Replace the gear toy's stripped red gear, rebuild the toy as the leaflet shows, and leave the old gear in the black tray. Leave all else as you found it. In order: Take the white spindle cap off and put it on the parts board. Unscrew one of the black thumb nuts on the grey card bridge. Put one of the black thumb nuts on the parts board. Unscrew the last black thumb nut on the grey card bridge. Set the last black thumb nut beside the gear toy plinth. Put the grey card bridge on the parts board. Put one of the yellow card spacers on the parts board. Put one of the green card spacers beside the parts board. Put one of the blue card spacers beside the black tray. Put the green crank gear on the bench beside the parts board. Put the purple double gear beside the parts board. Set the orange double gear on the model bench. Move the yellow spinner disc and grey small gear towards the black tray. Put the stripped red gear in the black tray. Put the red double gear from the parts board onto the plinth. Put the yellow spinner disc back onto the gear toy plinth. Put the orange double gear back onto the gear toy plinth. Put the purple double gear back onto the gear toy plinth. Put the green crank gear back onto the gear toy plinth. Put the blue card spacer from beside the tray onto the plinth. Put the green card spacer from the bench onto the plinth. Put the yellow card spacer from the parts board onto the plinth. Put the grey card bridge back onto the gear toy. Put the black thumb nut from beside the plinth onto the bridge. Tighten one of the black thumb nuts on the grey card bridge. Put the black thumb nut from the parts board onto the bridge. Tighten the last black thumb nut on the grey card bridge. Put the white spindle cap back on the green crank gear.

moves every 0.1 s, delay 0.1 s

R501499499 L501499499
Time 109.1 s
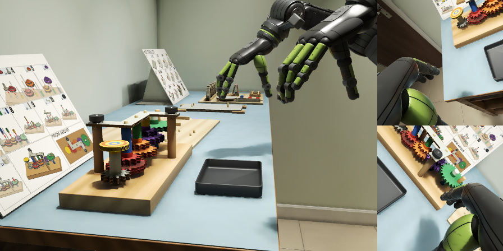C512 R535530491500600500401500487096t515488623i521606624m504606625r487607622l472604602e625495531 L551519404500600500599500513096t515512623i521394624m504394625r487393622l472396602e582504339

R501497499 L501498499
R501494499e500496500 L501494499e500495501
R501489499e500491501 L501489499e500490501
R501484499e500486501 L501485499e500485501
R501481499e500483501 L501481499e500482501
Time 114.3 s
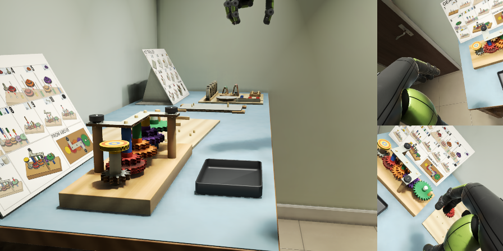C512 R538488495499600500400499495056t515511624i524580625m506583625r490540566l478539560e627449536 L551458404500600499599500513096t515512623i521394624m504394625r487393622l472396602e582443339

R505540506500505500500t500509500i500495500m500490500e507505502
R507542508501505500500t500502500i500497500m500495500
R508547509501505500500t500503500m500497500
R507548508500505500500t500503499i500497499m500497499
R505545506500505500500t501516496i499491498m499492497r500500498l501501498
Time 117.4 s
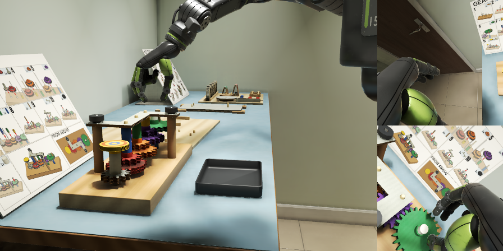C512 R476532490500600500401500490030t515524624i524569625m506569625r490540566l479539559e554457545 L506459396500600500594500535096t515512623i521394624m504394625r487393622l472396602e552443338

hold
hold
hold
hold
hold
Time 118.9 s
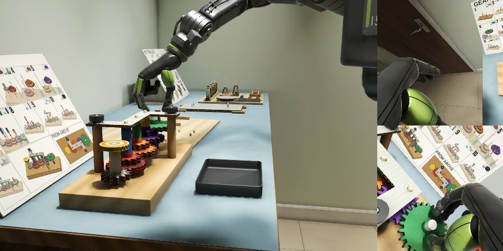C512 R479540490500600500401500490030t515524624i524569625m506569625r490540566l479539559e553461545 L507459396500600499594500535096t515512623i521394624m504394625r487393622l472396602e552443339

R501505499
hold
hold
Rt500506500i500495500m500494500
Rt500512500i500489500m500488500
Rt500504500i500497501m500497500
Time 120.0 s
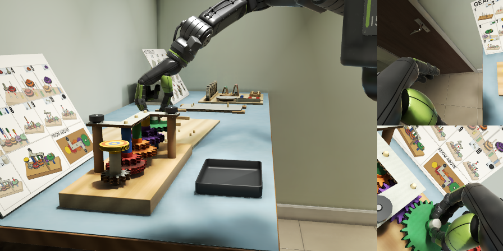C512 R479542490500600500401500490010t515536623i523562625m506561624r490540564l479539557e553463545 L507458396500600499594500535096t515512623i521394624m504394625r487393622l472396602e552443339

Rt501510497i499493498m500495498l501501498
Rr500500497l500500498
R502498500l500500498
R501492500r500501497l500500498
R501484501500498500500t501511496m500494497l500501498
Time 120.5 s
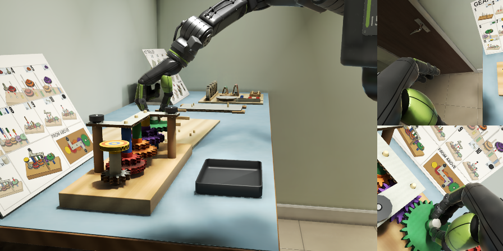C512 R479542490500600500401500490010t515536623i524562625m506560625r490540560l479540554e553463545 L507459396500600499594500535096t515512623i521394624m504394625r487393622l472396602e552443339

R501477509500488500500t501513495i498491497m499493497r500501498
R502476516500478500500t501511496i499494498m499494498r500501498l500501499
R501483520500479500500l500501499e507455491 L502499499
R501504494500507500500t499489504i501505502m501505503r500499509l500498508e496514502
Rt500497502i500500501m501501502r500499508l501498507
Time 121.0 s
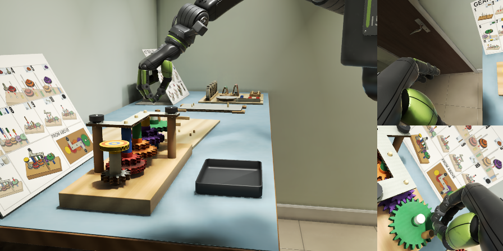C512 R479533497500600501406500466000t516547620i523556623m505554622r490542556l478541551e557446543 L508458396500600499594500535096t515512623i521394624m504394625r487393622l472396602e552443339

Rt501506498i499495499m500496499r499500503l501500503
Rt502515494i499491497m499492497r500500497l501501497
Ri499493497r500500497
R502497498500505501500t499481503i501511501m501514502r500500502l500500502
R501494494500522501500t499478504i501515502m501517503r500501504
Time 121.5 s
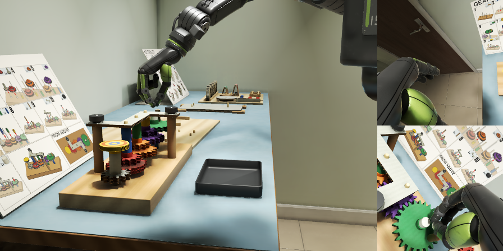C512 R479536493500600501402501480000t516546621i523555624m505553623r490541561l479540555e555455544 L507459396500600499594500535096t515512623i521394624m504394625r487393622l472396602e552443339

R500493491500535501500
R499498493500533501500r500500502l500500502
R500503496500523501500m500502500
R501503497500511500500l500499501
Rr500499501
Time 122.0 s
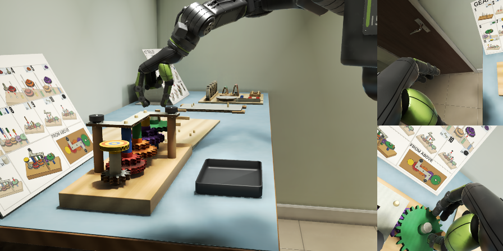C512 R478535490499600500403499525029t515525625i524569626m506569626r490541565l479540559e550470544 L507459396500600499594500535096t515512623i521394624m504394625r487393622l472396602e552443339

hold
hold
R502507498
R501515498
R501517498
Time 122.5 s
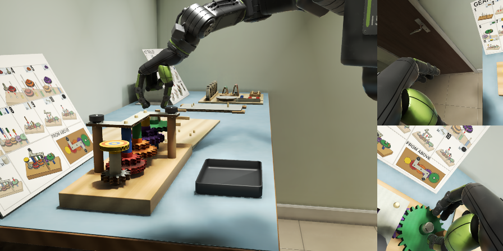C512 R479538490500600500404500528030t515524625i524569626m506570626r490540566l479539560e549474543 L508458396500600499594500535096t515512623i521394624m504394625r487393622l472396602e552443339

R501513498
R502506499
R502501500
hold
hold
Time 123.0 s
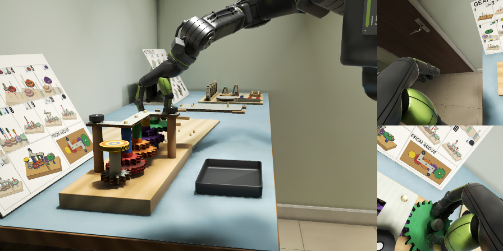C512 R479543490500600500404500528030t515524625i524569626m506570626r490540566l479539560e549476543 L507459396500600499594500535096t515512623i521394624m504394625r487393622l472396602e552443339

Rt500507500i500493500m500494500
Rt500511500m500488500
Rt500506500i500493500m500494500
Rt500505500i500494500m500494500
Rt500503499i499497499m500497499r500500499
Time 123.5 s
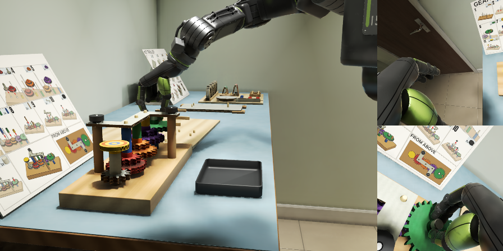C512 R478543490500600500404500528014t515533625i524562626m506562626r490540566l479539560e549476543 L507459396500600499594500535096t515512623i521394624m504394625r487393622l472396602e552443339

Rt501511496i499494498m500493497r500500497l500500498
Rt502517493i498492496m499491495l501500497
Rr500500497
Rt501516494m499490495r500500497l501501497
R501498499r500500497
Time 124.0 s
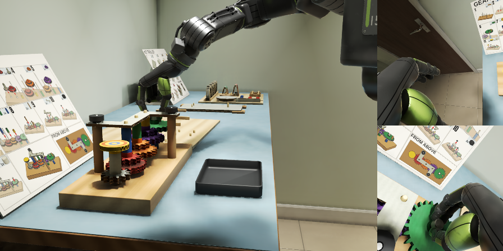C512 R478543490500600500404500528010t515536623i523559625m506561626r490540563l479539557e549476543 L507459396500600499594500535096t515512623i521394624m504394625r487393622l472396602e552443339

Rm500489495r500500497l500500498
Rr500500497l500500498
Rl500500498
hold
Rr499501498l500501498
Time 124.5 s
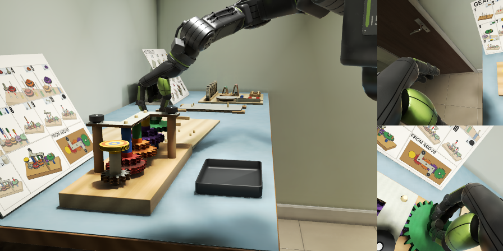C512 R478543490500600500404500528010t515535624i523559625m506561626r491540558l479540553e549476543 L507459396500600499594500535096t515512623i521394624m504394625r487393622l472396602e552443339

hold
hold
R501497499r500502499l500501499
R501496500
R501495500
R501494499t501517494i499492498r500501499
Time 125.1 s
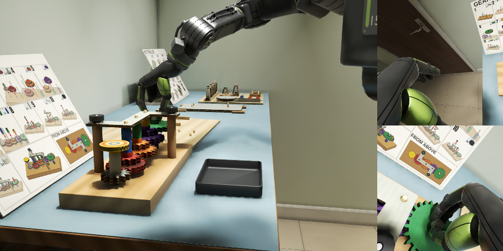C512 R478543490500600500404500528010t515535624i523559625m506561626r490542556l478542551e549476543 L507459396500600499594500535096t515512623i521394624m504394625r487393622l472396602e552443339

R501493499t501520492i499491497m500487494
R502495499t502523491i498490497m500487494
Rt501516494i499494497m499490495
R501499499
Ri499494498
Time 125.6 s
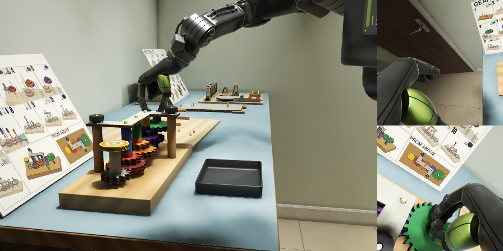C512 R478541489500600500404500528009t515535624i524559624m506560625r490543556l478542551e549475543 L507459396500600499594500535096t515512623i521394624m504394625r487393622l472396602e552443339

Rm500491496
R502497500
R501491500t500514495
R500485501501497500500t500513495i499495498m500492496
R500483510501483500500t500512496
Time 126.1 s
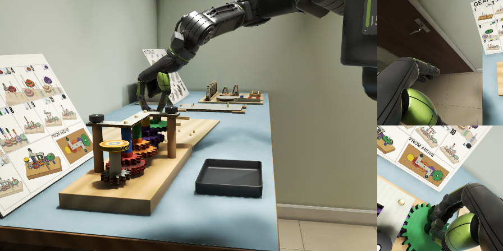C512 R478539490500600500404500527009t515536623i524559625m506560625r490543556l478542551e549475543 L507459396500600499594500535096t515512623i521394624m504394625r487393622l472396602e552443339

R501484519500469500500m500492497e524442507
R501486523500469500500t500514495m500491496e523451503
R500492522499478500500t501516494i498494498m500490496e516466500
R500498519499484500500t501518493i498493498e507473496
R500500518500486500500m499489495
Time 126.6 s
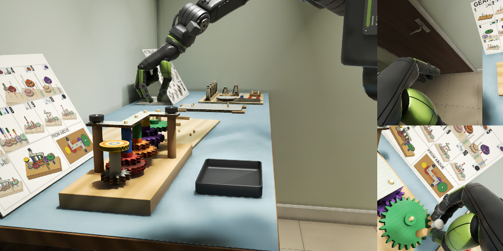C512 R478534500500600500401500483009t515535623i524559625m506561625r490543556l478542551e558453545 L508458396500600499594500535096t515512623i521394624m504394625r487393622l472396602e552443339

R500500518500487500500
R501500518500487500500t501515495i499493498m499490496e499485495
R500502519500486501500t501516494i499492497m500489495e502499501
R500505520500486501500
R500508519500486500500
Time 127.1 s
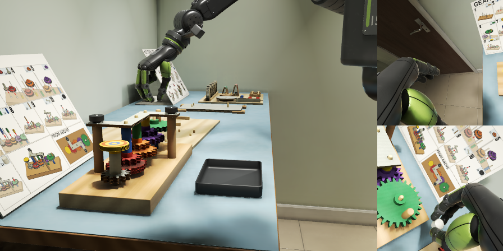C512 R477536511500600500410500457009t515536623i524558625m506561625r490543556l478542551e560447544 L507459396500600500594500535096t515512623i521394624m504394625r487393622l472396602e552443339

R500508518500485500500t501515495i498494498m500490496
R501512519500482500500t500512496i499496499m500492496
R502522522501478500500t500511497
R501531524501475500500t501513495i499495498m499491496
R500539520500475500500t501516494i499494498m499490496
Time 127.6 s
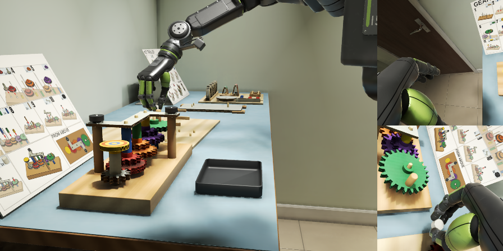C512 R477544522500600500428500431010t514535624i524559625m506561625r490543556l478542551e560459547 L508459396500600499594500535096t515512623i521394624m504394625r487393622l472396602e552443339

R500543513500478501500t501518493
R501539507501483501500i499493498
R502531503501488500500m500489495
R502521501501494500500t501513496i498495498m500490496
R502513501t500510497i498497498m500491496
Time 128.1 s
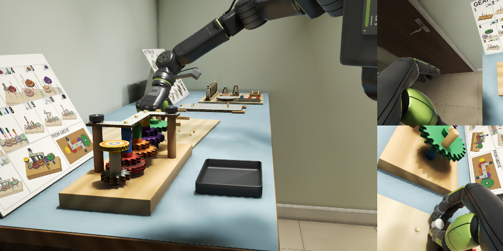C512 R477565527500600500454500411009t515536623i524558625m506561625r490543556l478542551e548475543 L507459396500600499594500535096t515512623i521394624m504394625r487393622l472396602e552443339

R501505500
Ri499496499m500493497
Rt501513496i499495499m500492497
Rt501515495i499494498m500491496
R501499500t501518493i499493497m500490495
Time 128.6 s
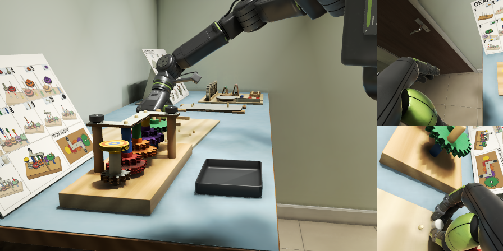C512 R477567527500600500454500411010t515535624i523559625m506561625r490543556l478542551e547478542 L508458396500600499594500535096t515512623i521394624m504394625r487393622l472396602e552443339

hold
Ri499493498
hold
hold
hold
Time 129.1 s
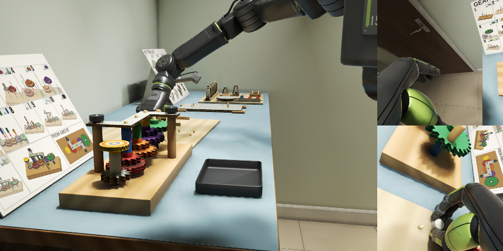C512 R477567527500600500455500411009t515536623i524558625m507561625r490543556l478542551e547477542 L507459396500600499594500535096t515512623i521394624m504394625r487393622l472396602e552443339

hold
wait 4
Re501504499
hold
R502499500500500500500t500513495i499496498m499491496e503506500
Rt500512496e504510501
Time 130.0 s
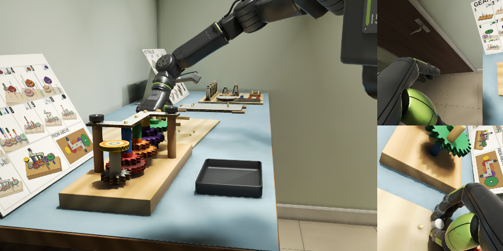C512 R477567527499600500455500411009t515536623i524559625m507561625r490543556l478542551e548479542 L507459396500600499594500535096t515512623i521394624m504394625r487393622l472396602e552443339

Rt500511497i499497499m499492497
Ri499496499
Rt501512496m500491497e504509500
Rt501511497m500492497
Rt501511496e504510500
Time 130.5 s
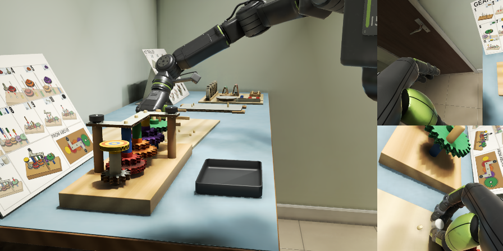C512 R477567527499600500455500411010t515536624i524559625m506561625r490543556l478542551e549481543 L507458396500600499594500535096t515512623i521394624m504394625r487393622l472396602e552443339

Rt501512496m500491496e505513500
Re505514499
Rt500514495i499495498e505515499
Ri499494498m499490496e506517498
Rt500511496i499496499m500492496e506518498
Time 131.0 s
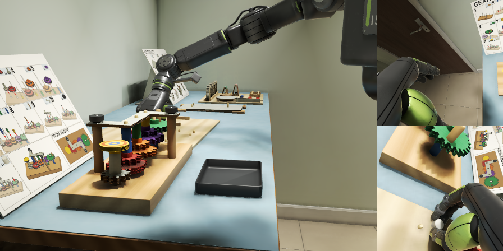C512 R477567528500600500455500411009t515536624i524559625m506561625r490543556l478542551e552486543 L507459396500600499594500535096t515512623i521394624m504394625r487393622l472396602e552443339

Rt501512496m500491496e505519497
Re507522495
Rt501514495i499495498e505523494
Rt500509497i499497499m500494498e503520493
R500498498t500502500i500499500m500498500
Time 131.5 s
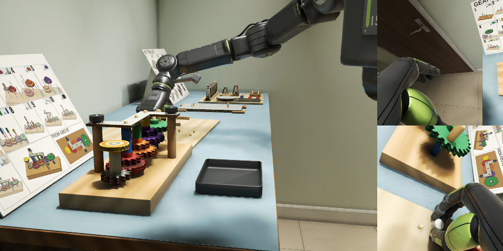C512 R477567528500600500454500411009t515535624i524559625m506561625r490543556l478542551e556497541 L507459396500600499594500535096t515512623i521394624m504394625r487393622l472396602e552443339

R500498497t500498500i500502500m500501500
Rt500497500i500504500m500504500
R501499499t500494500i500507500m500507500r500500501l500500501
Rt500487500i500511500m500512500r500499504l500499504
Rt500486500m500512499r500497505l501497504
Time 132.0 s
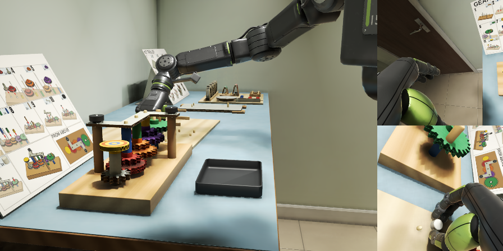C512 R476567527500600500455500411025t515528624i524567625m506568625r490542557l478541552e556499540 L507459396500600499594500535096t515512623i521394624m504394625r487393622l472396602e552443339

Rt501488500m500510500r500498506l500499504
Rt501493500m500502500r500500504l500500502
Rm500497500r500500504l500500502
Rm500496500r500500502
Rt500498500m500500501r500500503l501499503
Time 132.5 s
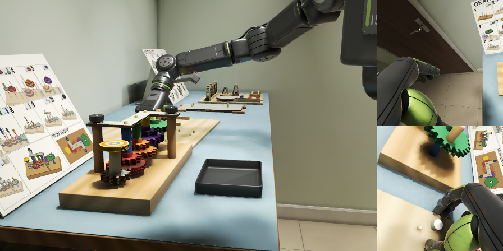C512 R476567527500600500455500411043t515516624i524572625m506575625r490540564l478539557e556499540 L507459396500600499594500535096t515512623i521394624m504394625r487393622l472396602e552443339

Rt500508500i499498500m500498500r500500501
Rt500509499r500500499l501500500
Rt500510499i500498500m500497499r500500497l500501498
Rt500507499i500498500m500496499r500500497
Rt500505500r500500497l500500498
Rt499495502i500503501m500497500r500500502l500500502
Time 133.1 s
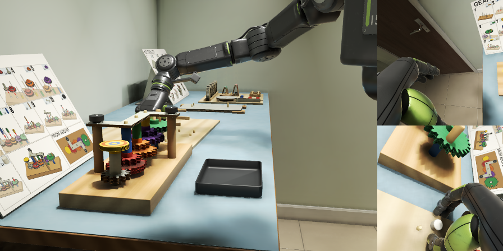C512 R476567527500600500455500411031t516526623i523570625m507575625r490540563l479540557e556499540 L507459396500600499594500535096t515512623i521394624m504394625r487393622l472396602e552443339

R502495500r500500502l500500502
R503487499m500497500
R503478499500501500500t500498500r500500502l500500501
R503469497500503500500
R504463493500508500500m500501500e513486510
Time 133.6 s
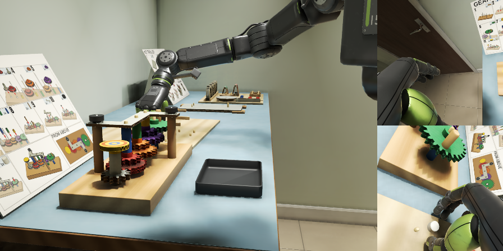C512 R477560527500600500453500411036t515521625i523572626m507572625r490540565l478540559e558494543 L507459396500600499594500535096t515512623i521394624m504394625r487393622l472396602e552443339

R505463485500516500500e522499507
R507465479499523500500e527506505
R506467476500529501500
R506471474500533500500e521497505
R506474472499534500500
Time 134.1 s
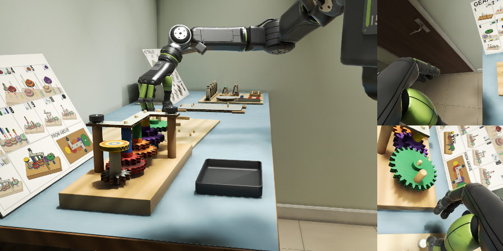C512 R479542518499600501423500437036t515521625i523572626m507573625r490540566l478540559e571494546 L508459396500600499594500535096t515512623i521394624m504394625r487393622l472396602e552443339

R507479471499534500500
R508482472500534500500
R508483472500535500500
R507484471499536500500
R507486471499536500500
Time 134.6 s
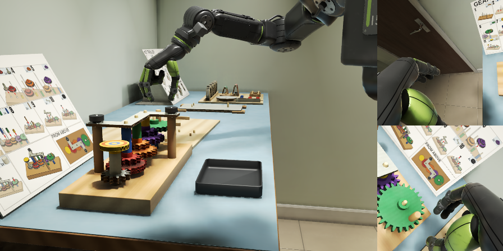C512 R482533504500600501401500490036t515521625i523572626m507573625r490540566l478540559e571492547 L507459396500600499594500535096t515512623i521394624m504394625r487393622l472396602e552443339

R507488472499535500500
R507489474500533500500
R506490476500531500500
R506491476500531500500e445426467
R507492474500534500500e446439454
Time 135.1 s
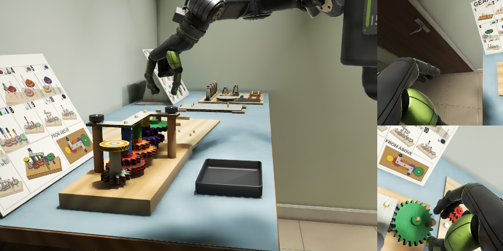C512 R485527490500600501414499551036t515521625i523572626m507573625r490540566l478540559e547466542 L507459396500600499594500535096t515512623i521394624m504394625r487393622l472396602e552443339

R507493470499536500500
R506494466499540500500e453464436
R507497464499544500500e460470432
R507503469499536500500e471486446
R506510479499523500500e481503466
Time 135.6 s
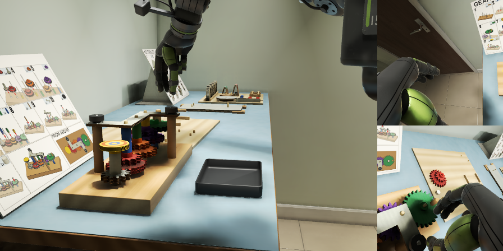C512 R489525472499600501475499597036t515521625i523572626m507573625r490540566l478540559e517440506 L507459396500600499594500535096t515512623i521394624m504394625r487393622l472396602e552443339

R504509490499512500500
R502503497
hold
hold
R501499499500500500500
